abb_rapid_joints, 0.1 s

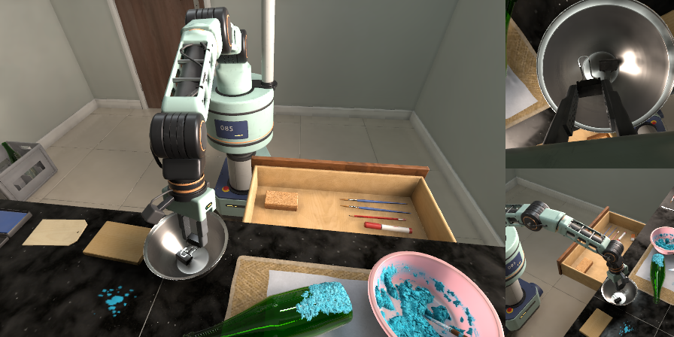R joints -5 64 2 42 -4 61 27, 829 76 226, 21 0 -98, -33 -94 -7, 31. Torso joints 54. Camera 1117 250 683, -75 -13 -65, -14 99 -3
MoveAbsJ [-5.0,64.1,2.3,42.3,-3.6,61.3,26.6], vmax, fine, tool0;
g_MoveTo 30.8;
Set_torso [54.4];

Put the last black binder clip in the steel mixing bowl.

MoveAbsJ [-5.0,64.0,2.3,42.9,-3.6,60.8,26.7], vmax, fine, tool0;
g_MoveTo 19.9;
